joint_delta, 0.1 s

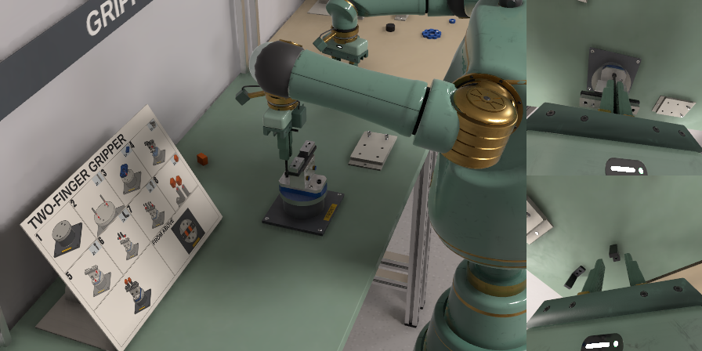R joints 53 58 -53 82 -144 106 89, 480 -437 932, 0 -1 -100, 96 -27 0, 36. L joints 108 6 -121 86 127 -73 92, 463 13 996, 0 -1 -100, 0 -100 1, 4. Torso joints 396. Base. Camera -87 1283 1923, 35 -74 -58, -92 -39 -6

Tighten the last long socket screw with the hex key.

L483506521497488475402496 B500500500
